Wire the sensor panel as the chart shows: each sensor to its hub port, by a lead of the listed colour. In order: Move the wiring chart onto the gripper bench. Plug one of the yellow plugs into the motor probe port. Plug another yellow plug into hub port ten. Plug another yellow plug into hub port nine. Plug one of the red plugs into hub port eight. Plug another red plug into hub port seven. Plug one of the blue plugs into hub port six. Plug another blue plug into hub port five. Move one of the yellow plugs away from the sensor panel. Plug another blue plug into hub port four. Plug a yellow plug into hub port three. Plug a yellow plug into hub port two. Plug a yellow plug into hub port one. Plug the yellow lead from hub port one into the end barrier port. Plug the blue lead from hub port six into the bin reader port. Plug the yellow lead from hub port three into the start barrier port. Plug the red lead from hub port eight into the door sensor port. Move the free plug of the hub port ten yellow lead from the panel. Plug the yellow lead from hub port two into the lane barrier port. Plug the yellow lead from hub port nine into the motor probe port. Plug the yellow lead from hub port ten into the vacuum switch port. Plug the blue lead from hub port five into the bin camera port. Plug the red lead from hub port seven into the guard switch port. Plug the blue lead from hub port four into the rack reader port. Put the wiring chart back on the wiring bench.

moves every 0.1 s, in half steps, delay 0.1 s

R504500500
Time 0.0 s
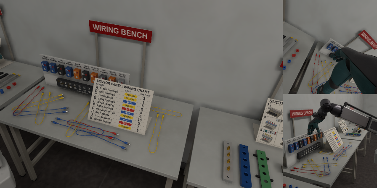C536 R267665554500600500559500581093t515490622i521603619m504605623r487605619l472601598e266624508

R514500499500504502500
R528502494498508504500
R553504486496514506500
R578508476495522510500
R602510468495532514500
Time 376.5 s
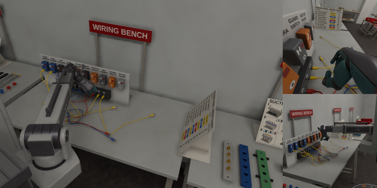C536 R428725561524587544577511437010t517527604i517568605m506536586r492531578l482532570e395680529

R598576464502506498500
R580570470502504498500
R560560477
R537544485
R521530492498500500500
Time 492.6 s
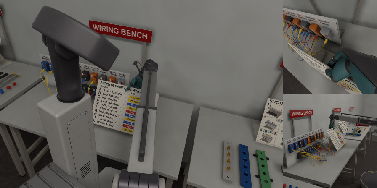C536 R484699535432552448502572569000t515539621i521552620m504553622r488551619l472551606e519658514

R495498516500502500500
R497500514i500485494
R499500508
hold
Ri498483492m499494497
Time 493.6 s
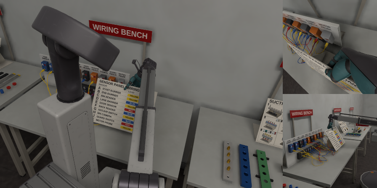C536 R482700539432552449503572570000t515539621i520552620m504552622r488551619l472551606e517659518

R502508502i498483492m501492496
R504508502
R504508500
R504498500t506532481i500487494m501494497r500498499
R502496500
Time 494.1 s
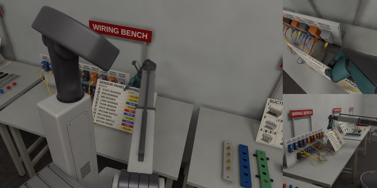C536 R482702539432552449503572570000t516538622i519550620m504551621r488550619l472551606e517660519

hold
hold
Ri502487495
hold
Rt504522489i499491496m500496498r501498499
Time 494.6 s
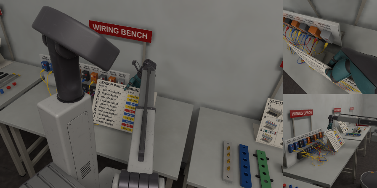C536 R482701539432552449503572570000t517539621i524552620m504552622r487551619l472551606e517660519

Rt499506498i493498499m500499500r500499500
R504498500t498500500i493501500m500501500r500500499
Rt499499500r500500499l500501500
Rt499500499i499501500m500501499r500501500l500502500
Rt500500499i499501500m500501500r500501500
Rt500498499i499504501m500504500r500504500l500504501
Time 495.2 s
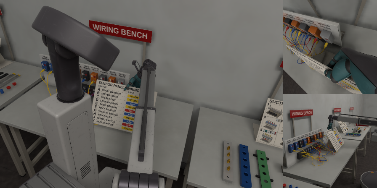C536 R482701539432552449503572570002t515536622i519553620m504554622r487553619l472552607e517660519

Rt500493500i500510502m500509501r500507500l500509501
Rt500489500i501514502m500512501r500510500l499514501
Rt500493501i502511502m500510501l500514501
Rt500497500i502506501r500509500l500508500
Rl501505500
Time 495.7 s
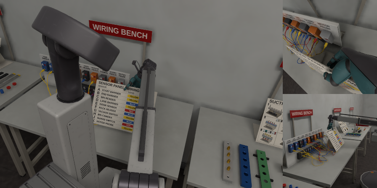C536 R482701539432552449503572569024t515527622i519566623m504566623r487562619l472566608e517660519

Rm500501500l500503500
R502498498t500496500i501504500m500504500r500505500l500505500
hold
hold
hold
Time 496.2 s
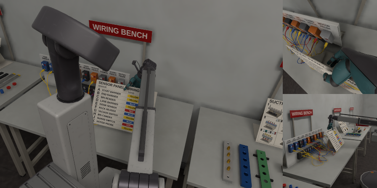C536 R482701539432552449503572569031t515525622i521570623m504570623r487571619l472573608e517660518

hold
R502496502
R504486506
R507474511
R509462517
R509448517
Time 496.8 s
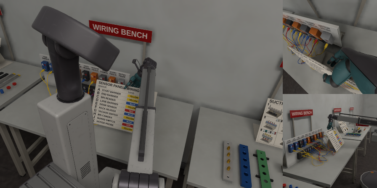C536 R483699540432552449503572569033t515523622i521572623m504571623r487572619l472574608e517657520

R509430511
R506420506
R502420500
R500432496
R502450494
